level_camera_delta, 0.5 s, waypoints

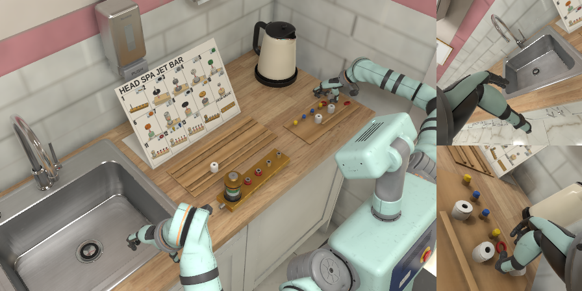R 399 1090 1251, -5 100 2, -90 -5 43, 23, tips 14 15 91, 14 63 92, 5 37 62. L -147 846 470, -1 100 0, 93 1 -38, 81, tips 13 10 103, 18 -89 104, 3 -90 105. Base. Camera 1118, -1 73 68, 100 1 0

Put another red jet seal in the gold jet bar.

R501526502500500500501t499499500i500500500m500499500 L500500500 B500500500
